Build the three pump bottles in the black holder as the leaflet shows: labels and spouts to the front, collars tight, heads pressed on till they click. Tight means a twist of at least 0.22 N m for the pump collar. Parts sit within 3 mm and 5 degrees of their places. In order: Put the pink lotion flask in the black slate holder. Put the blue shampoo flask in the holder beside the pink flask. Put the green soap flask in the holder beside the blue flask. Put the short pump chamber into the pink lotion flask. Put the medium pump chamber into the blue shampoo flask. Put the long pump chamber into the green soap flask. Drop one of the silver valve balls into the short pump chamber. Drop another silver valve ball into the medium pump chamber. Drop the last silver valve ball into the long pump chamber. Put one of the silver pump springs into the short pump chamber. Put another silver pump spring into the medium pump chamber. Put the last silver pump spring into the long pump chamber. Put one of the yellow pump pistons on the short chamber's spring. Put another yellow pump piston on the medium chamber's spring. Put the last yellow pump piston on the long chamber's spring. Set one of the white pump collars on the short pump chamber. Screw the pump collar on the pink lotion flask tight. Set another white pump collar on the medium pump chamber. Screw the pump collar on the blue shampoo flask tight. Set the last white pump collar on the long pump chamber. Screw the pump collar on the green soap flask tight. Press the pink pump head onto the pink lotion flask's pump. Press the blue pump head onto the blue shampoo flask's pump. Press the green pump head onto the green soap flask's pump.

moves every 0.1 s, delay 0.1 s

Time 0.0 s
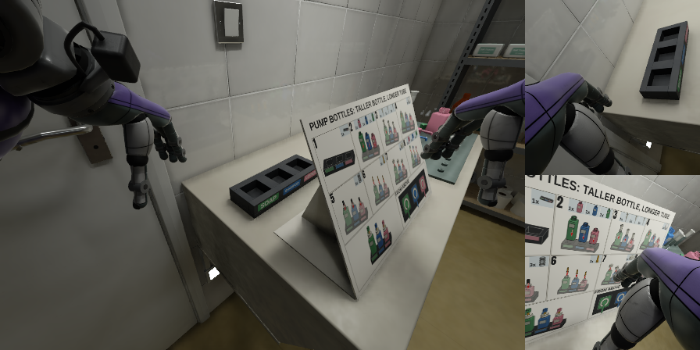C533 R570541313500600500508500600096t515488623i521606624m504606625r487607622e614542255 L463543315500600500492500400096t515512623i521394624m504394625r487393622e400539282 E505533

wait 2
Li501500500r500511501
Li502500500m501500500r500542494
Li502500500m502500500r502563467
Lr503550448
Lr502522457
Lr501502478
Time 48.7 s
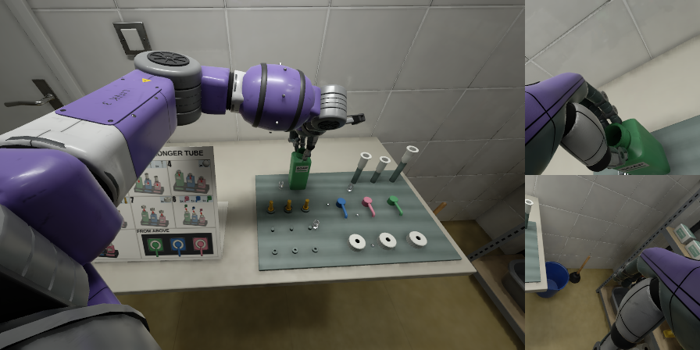C546 R636538242500600500561500580096t515488623i521606624m504606625r487607622e606530162 L531599371500600500525500403026t515475624i524434625m506433625r490460564e463536333 E537546

L500484500t501482495i498510497m500510497r500500497
L500491500t502481494i498511497m500510496r500500497
L500497500r500500497
Lr500499497
hold
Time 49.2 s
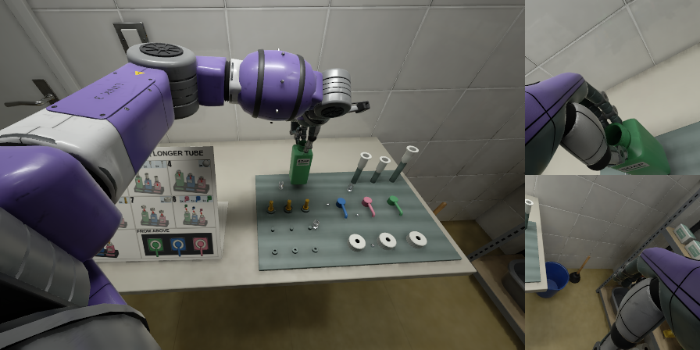C546 R636537242500600500561500580096t515488623i521606624m504606625r487607622e606530162 L531593371500600500524500403025t515474624i524434625m506434625r490459560e463534333 E537546

L498498500
L487490500r500499498
L475482501
L462480502
L454483502e455490495
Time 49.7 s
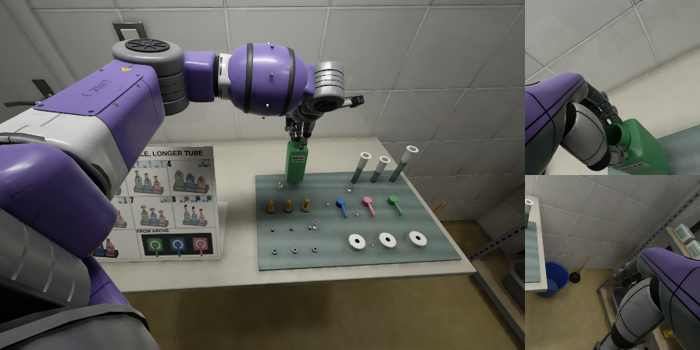C546 R636538242500600500560500580096t515488623i521606624m504606625r487607622e606530162 L525589371500600500524500403025t515474624i524434625m506434625r490458556e457532333 E537546

L451484502e453491492
L449485502e451495488
L450487502e454497485
L450485503
L448487502
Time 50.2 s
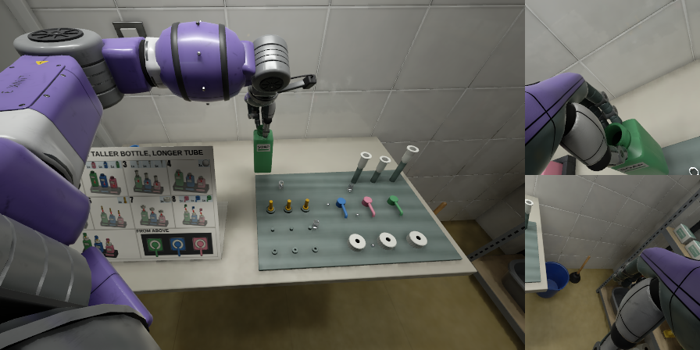C546 R636537242500600500560500580096t515488623i521606624m504606625r487607622e606530162 L499580372500600500524500403025t515474624i524434625m506434625r490458556e431528328 E537546

L448486502
L450486503
L451487503t501481495m500509497r500499500
L451487502
L449486502
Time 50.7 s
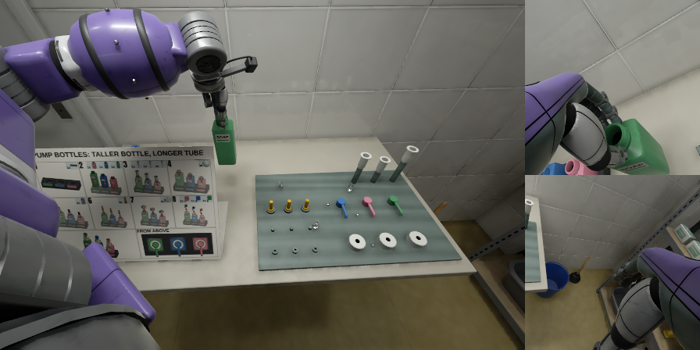C546 R636537242500600500560500580096t515488623i521606624m504606625r487607622e606530162 L473573374500600500524500403025t515474624i524434625m506434625r490458556e409529315 E537546

L449486502
L449486502
L449486503e479507474
L450486503e483508476
L449487502e485509477
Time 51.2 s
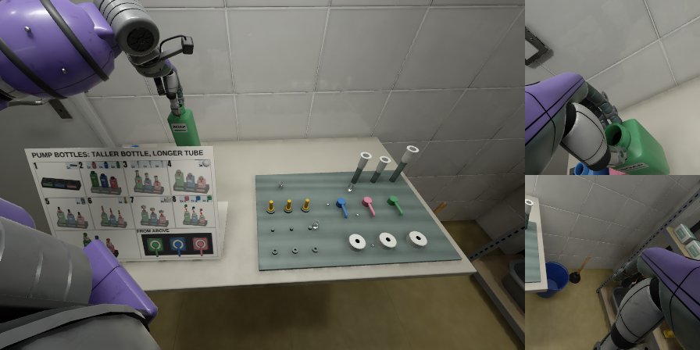C546 R636537242500600500561500580096t515488623i521606624m504606625r487607622e606530162 L443565375500600500524500403025t515474624i524434625m506434625r490457556e395532299 E537546

L449488502e489508480
L449489502
L448490503
L448492503
L448497502
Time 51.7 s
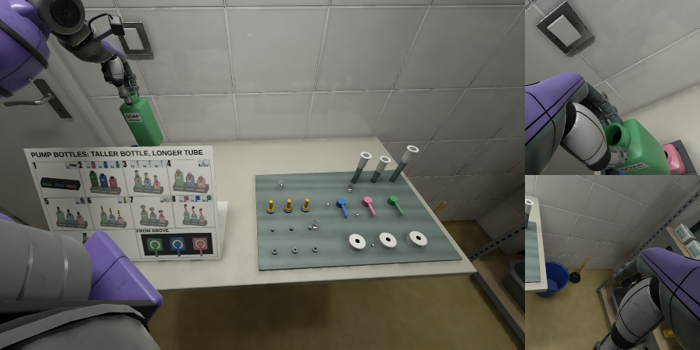C546 R635537242500600500561500580096t515488623i521606624m504606625r487607622e606530162 L414558376500600500524500403025t514474624i524434625m506434625r490457556e389536289 E537546

L450507502501500501500e495506489
L452517502e496508489
L460528502e496507489
L467537501e496506490
L473543501e497506491
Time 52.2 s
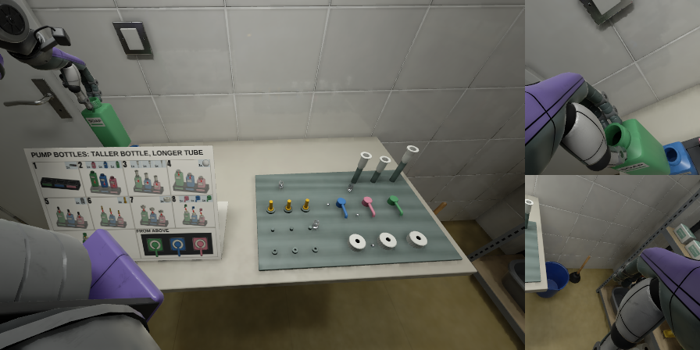C546 R636537242500600500561500580096t515488623i521606624m504606625r487607622e606530162 L390563377500600500524500403025t514474624i524434625m506434625r490457556e386538282 E537546

Re500502501 L478545501e499507494
L484539500e500508496
L489531500
L495518500
L498505500
